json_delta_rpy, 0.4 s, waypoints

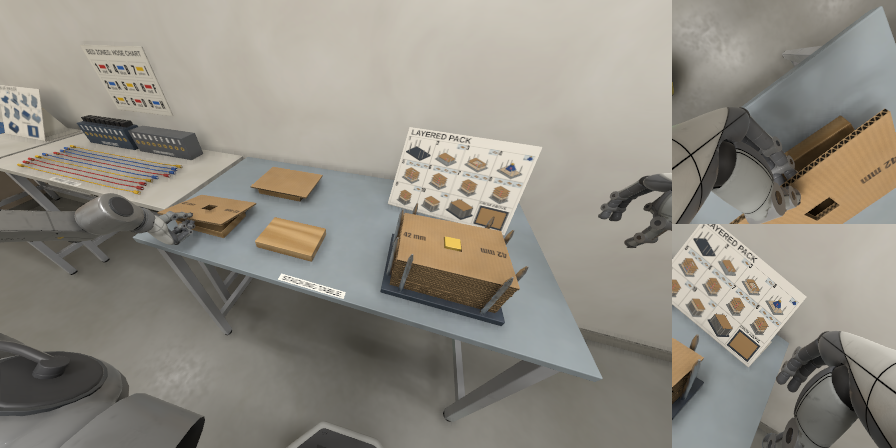R 581 -432 264, 8 1 -100, 99 -8 8, 56, tips 13 15 134, 26 87 135, 7 87 135, -11 43 71. L 562 631 71, 96 -5 -27, 27 -1 96, 2, tips 16 -35 134, 25 -53 134, 7 -53 133, -11 -46 61. Base. Head 14 41. Camera 136 22 553, 73 18 -66, 25 -97 0

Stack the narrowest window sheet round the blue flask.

{"right": {"position": {"x": -0.2, "y": -0.2, "z": 0.1}, "thumb": {"thumb_x": 0.3, "thumb_y": 0.2, "thumb_z": 0.0}, "index": {"index_x": 0.0, "index_y": 0.0, "index_z": 0.1}, "middle": {"middle_x": 0.0, "middle_y": -0.6, "middle_z": 0.0}, "ring": {"ring_x": 0.0, "ring_y": 0.0, "ring_z": -0.3}}, "left": {"position": {"x": 9.9, "y": -11.4, "z": 90.6}, "rotation": {"roll": -0.2, "pitch": -6.8, "yaw": -0.1}, "grip": 0.00, "thumb": {"thumb_x": 0.0, "thumb_y": -23.1, "thumb_z": -8.1}, "index": {"index_x": -1.7, "index_y": 7.2, "index_z": -2.9}, "middle": {"middle_x": -1.2, "middle_y": 7.4, "middle_z": -3.0}, "ring": {"ring_x": 0.0, "ring_y": -0.1, "ring_z": 0.2}}, "head": {"pan": -0.1, "tilt": 0.0}}
